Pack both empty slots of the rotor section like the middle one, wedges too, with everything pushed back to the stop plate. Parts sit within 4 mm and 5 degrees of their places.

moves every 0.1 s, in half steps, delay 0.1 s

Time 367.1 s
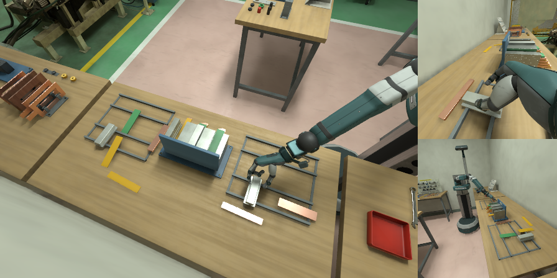C561 R551692306471570435408498539028t515517625i515577625m507543574e659605356

R498538501501500502500
R499550503
R498544501
R500534500500500500500
R500522500
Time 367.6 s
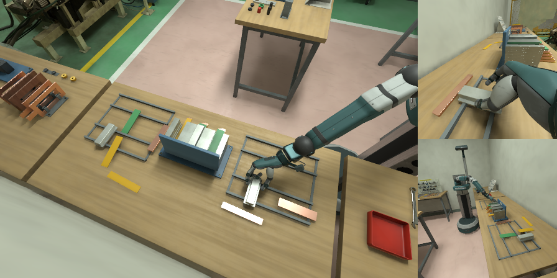C561 R550700306471570435408498539028t515517625i515577625m507543574e659612356

R501512502
hold
hold
hold
Rt500505500i500496500
hold
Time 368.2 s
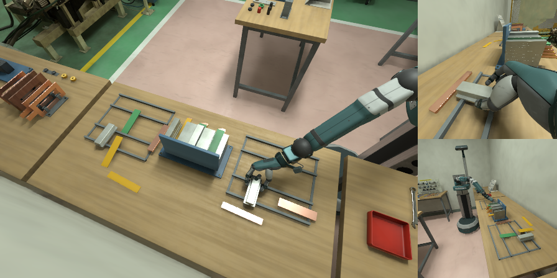C561 R550703306471570435408498539028t515517625i515577625m507543574e658615355

Rt500505500i500496500
Rt500505500i500496500
Rt500504500i500496500
Rt500505500i500496500
Rt500499500i500496500
